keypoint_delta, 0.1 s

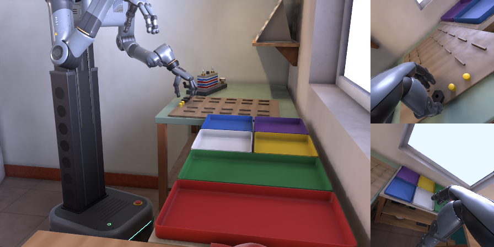R -153 36 1277, 0 100 0, 88 0 -48, 96, tips 17 -13 122, 29 106 123, 6 107 125, -18 107 121. L -3 351 1708, 0 100 0, -98 0 21, 45, tips 17 -18 123, 26 -79 125, 6 -79 124, -13 -40 67. Base. Camera 1198, 0 28 96, 100 0 0

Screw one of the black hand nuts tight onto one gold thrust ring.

R500500500 L500509500506500499494500501t500501500i500503500m500503500r500500499 B500500500
